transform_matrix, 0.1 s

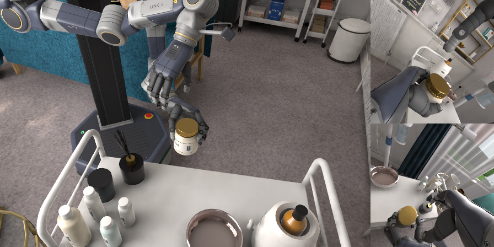R 526 128 848, 0 0 -100, 48 -88 0, 79, tips 15 -1 124, 21 94 126, 4 94 125, -13 95 122, -28 95 107. L 566 146 728, 89 -39 -25, -41 -91 0, 58, tips 15 -10 124, 21 -82 125, 3 -85 125, -13 -86 122, -27 -84 110. Camera 1054 -61 1287, -67 28 -69, 37 93 1
right matrix: 0.879 0.476 0.001 0.526 0.476 -0.879 -0.001 0.128 0.000 0.001 -1.000 0.848; gripper: 0.079; thumb: 0.015 -0.001 0.124; index: 0.021 0.094 0.126; middle: 0.004 0.094 0.125; ring: -0.013 0.095 0.122; little: -0.028 0.095 0.107
left matrix: 0.224 -0.407 0.886 0.566 -0.100 -0.914 -0.394 0.146 0.969 0.000 -0.246 0.728; gripper: 0.058; thumb: 0.015 -0.010 0.124; index: 0.021 -0.082 0.125; middle: 0.003 -0.085 0.125; ring: -0.013 -0.086 0.122; little: -0.027 -0.084 0.110

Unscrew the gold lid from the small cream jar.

right matrix: 0.879 0.476 0.001 0.526 0.476 -0.879 0.000 0.128 0.001 0.001 -1.000 0.848; thumb: 0.015 0.000 0.124; index: 0.021 0.093 0.125; middle: 0.004 0.093 0.125; ring: -0.013 0.094 0.122
left matrix: 0.238 -0.259 0.936 0.544 -0.063 -0.966 -0.251 0.137 0.969 0.001 -0.246 0.738; gripper: 0.044; thumb: 0.018 -0.067 0.103; index: 0.020 -0.048 0.116; middle: 0.005 -0.064 0.120; ring: -0.012 -0.076 0.121
